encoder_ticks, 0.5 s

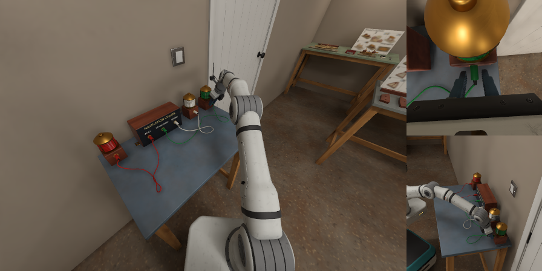R joints -6 55 46 19 61 -50, 839 153 58, 28 32 -91, 76 -65 0, 29. Torso joints 380. Base. Camera 5 156 564, 71 5 -70, 7 -100 0
1974,2679,2570,2266,2742,1483,29,380,0,0,2048

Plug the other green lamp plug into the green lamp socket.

1980,2629,2617,2267,2745,1477,29,380,0,0,2048
